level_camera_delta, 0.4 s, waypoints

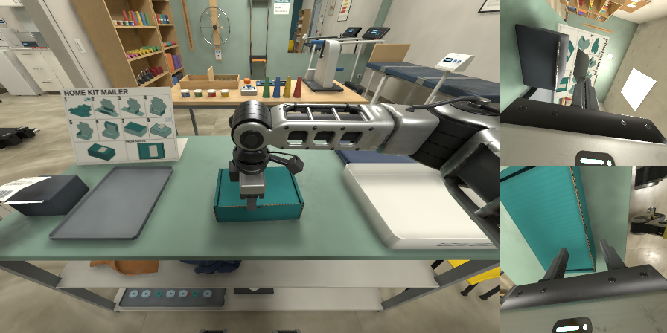R 2 325 279, -1 98 18, 4 18 -98, 60. L -626 322 256, -5 0 100, 0 -100 0, 0. Base. Head 0 40. Camera 450, 0 64 77, 100 0 0

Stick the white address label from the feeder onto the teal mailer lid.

R500494499500500500500 L500495498500500500500 B500500500 E500500
